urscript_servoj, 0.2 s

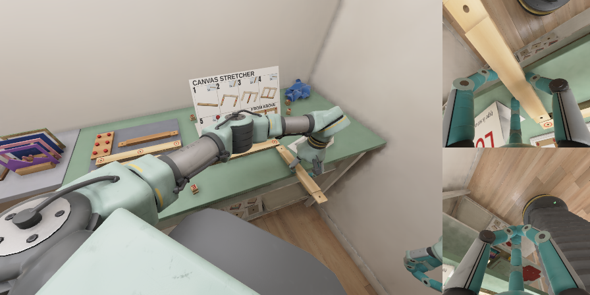R joints 88 77 -92 134 -127 107 59, 331 -350 959, 0 0 -100, -82 57 0, 0, tips 0 -5 146, 5 3 147, -5 3 147. L joints 75 -7 -79 54 -146 111 159, 562 -79 885, 0 0 -100, -72 69 0, 56, tips 0 26 148, 35 -22 147, -34 -22 147. Torso joints 389. Base. Head 27 48. Camera 96 32 1422, 59 30 -75, 45 -89 0
servoj([1.5443, 1.3391, -1.6033, 2.3450, -2.2123, 1.8618, 1.0265]) # right
rq_move(255) # right
set_thumb([0.000, -0.005, 0.146]) # right
set_index([0.005, 0.003, 0.147]) # right
set_middle([-0.005, 0.003, 0.147]) # right
servoj([1.3124, -0.1146, -1.3768, 0.9397, -2.5445, 1.9426, 2.7667]) # left
rq_move(154) # left
set_thumb([0.000, 0.026, 0.148]) # left
set_index([0.035, -0.022, 0.147]) # left
set_middle([-0.034, -0.022, 0.147]) # left
set_torso([0.389])
set_base([0.000, 0.000, 0.0000])
set_head([0.4701, 0.8398])

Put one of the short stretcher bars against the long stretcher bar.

rq_move(169) # right
set_thumb([0.000, 0.023, 0.124]) # right
set_index([-0.032, -0.018, 0.109]) # right
set_middle([0.032, -0.018, 0.109]) # right
servoj([1.3003, -0.1081, -1.3709, 0.9389, -2.5486, 1.9273, 2.7743]) # left
rq_move(180) # left
set_thumb([0.000, 0.009, 0.141]) # left
set_index([0.030, -0.011, 0.145]) # left
set_middle([-0.029, -0.011, 0.145]) # left
set_base([0.000, 0.000, -0.0002])
